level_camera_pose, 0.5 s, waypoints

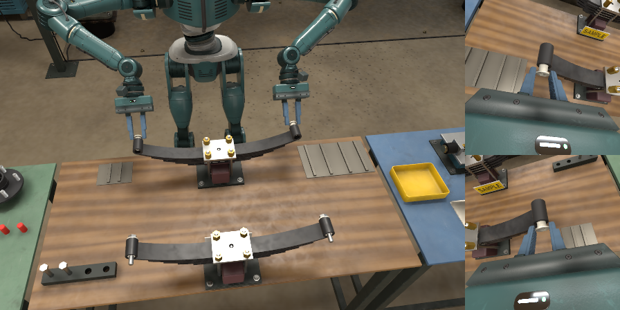R -291 824 758, 10 69 -72, -99 0 -14, 27. L 205 824 827, 8 68 -72, -99 -1 -12, 27. Base. Camera 1004, 1 77 64, 100 -1 0
R427706440510569428401500486027 L551706457508568428401499488027 B500500500

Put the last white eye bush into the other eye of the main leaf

R427706439510569428401500486042 L552706456508568427401499488042
